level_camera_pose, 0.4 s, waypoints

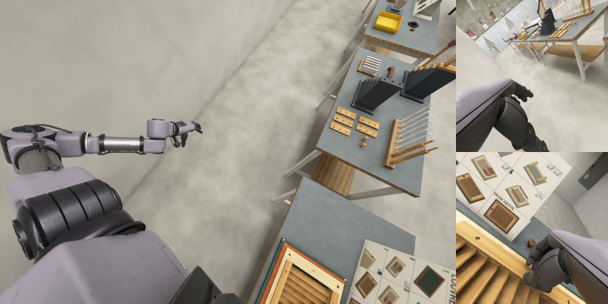R 418 897 -462, 0 100 0, 85 0 -52, 13, tips 15 33 124, 22 61 125, 5 61 125, -11 40 66, -27 37 59. L -188 695 384, 0 100 0, -67 0 -74, 96, tips 15 12 123, 26 -105 124, 5 -106 125, -16 -106 122, -40 -102 103. Base. Camera 954, 0 92 40, 100 0 0
R604724135500600500585500448013t500500500i500500500m500500500r500500500l500500500 L453674346500600500433500426096t500500500i500500500m500500500r500500500l500500500 B500500500

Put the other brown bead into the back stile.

R604724135500600500585500448000t500507500i500494500m500492500r500500499l500500499
